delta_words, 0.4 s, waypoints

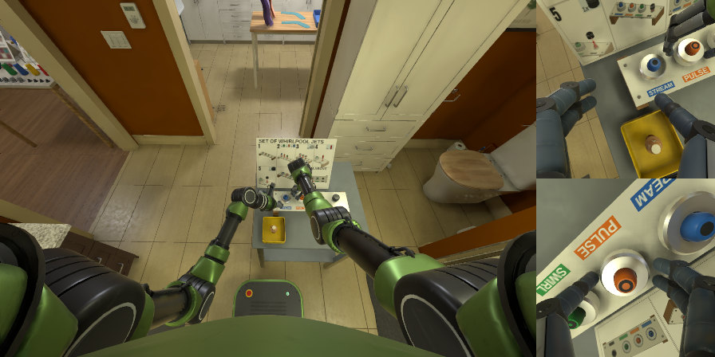R 179 926 469, -5 100 4, -82 -6 57, 64, tips 0 -41 146, 12 40 146, -12 40 147. L 14 838 420, 19 82 55, 88 11 -46, 69, tips 0 44 146, 12 -43 147, -12 -43 147. Base. Camera 1005, 0 84 54, 100 0 0

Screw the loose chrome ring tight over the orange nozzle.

R near 1 ccw 42 tipright 1 close 18t500512500i500488500m500488500 L right 0 open 1t500500500i500500500m500500500 B500500500
